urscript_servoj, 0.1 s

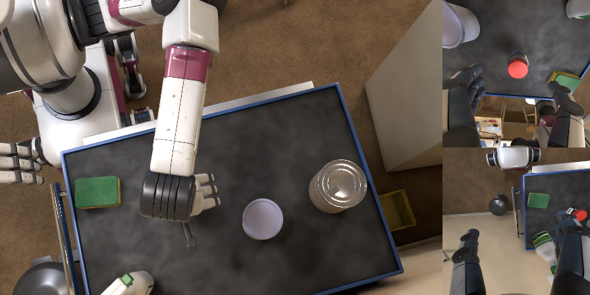R joints 170 6 65 74 -27 -99 -32, 460 3 1256, 0 0 -100, 0 100 0, 126, tips 0 -75 145, 23 74 147, 0 74 147, -23 74 147. L joints 169 29 28 88 -36 -87 113, 553 293 1115, -11 2 -99, 0 -100 -2, 111, tips 0 66 145, 23 -63 147, 0 -63 147, -23 -63 147. Torso joints 130. Camera 692 338 2023, -23 6 -97, 26 97 0
servoj([2.9584, 0.1083, 1.1405, 1.2832, -0.4666, -1.7310, -0.5613]) # right
rq_move(0) # right
set_thumb([0.000, -0.075, 0.145]) # right
set_index([0.023, 0.074, 0.147]) # right
set_middle([0.000, 0.074, 0.147]) # right
set_ring([-0.023, 0.074, 0.147]) # right
servoj([2.9574, 0.5108, 0.4883, 1.5280, -0.6207, -1.5254, 1.9735]) # left
rq_move(30) # left
set_thumb([0.000, 0.066, 0.145]) # left
set_index([0.023, -0.063, 0.147]) # left
set_middle([0.000, -0.063, 0.147]) # left
set_ring([-0.023, -0.063, 0.147]) # left
set_torso([0.130])

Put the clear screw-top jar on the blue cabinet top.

servoj([2.9613, 0.1097, 1.1415, 1.2847, -0.4660, -1.7316, -0.5600]) # right
servoj([2.9636, 0.6140, 0.5466, 1.6662, -0.7281, -1.4397, 2.0758]) # left
rq_move(53) # left
set_thumb([0.000, 0.059, 0.145]) # left
set_index([0.023, -0.059, 0.147]) # left
set_middle([0.000, -0.059, 0.147]) # left
set_ring([-0.023, -0.059, 0.147]) # left
